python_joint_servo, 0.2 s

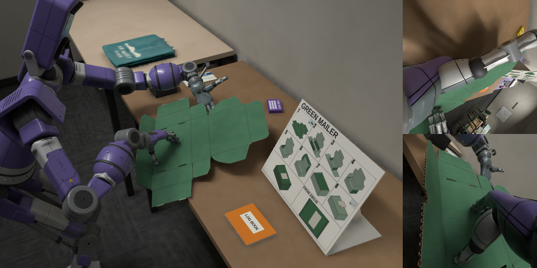R joints 60 48 -47 130 31 -54 15, 478 -71 801, 33 9 -94, 63 72 29, 96, tips 15 -10 123, 21 105 124, 4 106 125, -13 107 122. L joints 90 17 -21 41 98 -81 79, 681 69 914, -3 -96 29, -32 28 90, 80, tips 123 -11 37, 21 -106 124, 4 -106 125, -12 -107 122. Torso joints 329. Base. Camera 475 -1444 1818, 9 82 -57, 99 -15 -7
right.servo_j([1.050, 0.845, -0.821, 2.263, 0.539, -0.936, 0.269])
right.gripper.move(0.096)
right.move_thumb(0.015, -0.010, 0.123)
right.move_index(0.021, 0.105, 0.124)
right.move_middle(0.004, 0.106, 0.125)
right.move_ring(-0.013, 0.107, 0.122)
left.servo_j([1.564, 0.295, -0.368, 0.723, 1.704, -1.416, 1.371])
left.gripper.move(0.080)
left.move_thumb(0.123, -0.011, 0.037)
left.move_index(0.021, -0.106, 0.124)
left.move_middle(0.004, -0.106, 0.125)
left.move_ring(-0.012, -0.107, 0.122)
torso.move(0.329)
base.move(0.000, 0.000, 0.000)

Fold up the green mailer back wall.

right.servo_j([1.097, 0.829, -0.836, 2.229, 0.615, -0.984, 0.253])
right.move_thumb(0.015, -0.007, 0.123)
left.servo_j([1.549, 0.295, -0.361, 0.740, 1.701, -1.404, 1.300])
left.move_thumb(0.123, -0.011, 0.038)
